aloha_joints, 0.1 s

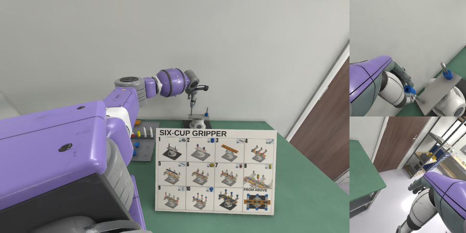R joints 25 133 37 110 119 -71 43, 422 -224 475, 0 0 -100, 100 0 0, 96, tips 15 -12 123, 21 106 124, 4 106 125, -13 107 122. L joints 118 76 -93 68 60 -60 49, 538 636 189, 3 7 -100, -67 -74 -7, 12, tips 15 -34 124, 23 -60 125, 6 -62 125, -10 -43 56. Torso joints 431. Base. Head 63 32. Camera 127 80 517, 39 76 -52, 89 -45 0
[2.068, 1.324, -1.629, 1.194, 1.049, -1.054, 0.850, 0.13, 0.015, -0.034, 0.124, 0.023, -0.060, 0.125, 0.006, -0.062, 0.125, -0.010, -0.043, 0.056, 0.430, 2.328, 0.649, 1.923, 2.073, -1.240, 0.743, 1.00, 0.015, -0.012, 0.123, 0.021, 0.106, 0.124, 0.004, 0.106, 0.125, -0.013, 0.107, 0.122, 0.431, 0.000, 0.000, 0.000, 1.101, 0.550]

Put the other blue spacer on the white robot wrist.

[2.057, 1.323, -1.631, 1.194, 1.047, -1.044, 0.858, 0.00, 0.017, -0.054, 0.117, 0.022, -0.051, 0.121, 0.006, -0.051, 0.120, -0.010, -0.043, 0.056, 0.430, 2.328, 0.649, 1.923, 2.073, -1.240, 0.743, 1.00, 0.015, -0.012, 0.123, 0.021, 0.106, 0.124, 0.004, 0.106, 0.125, -0.013, 0.107, 0.122, 0.431, 0.000, 0.000, 0.000, 1.099, 0.550]
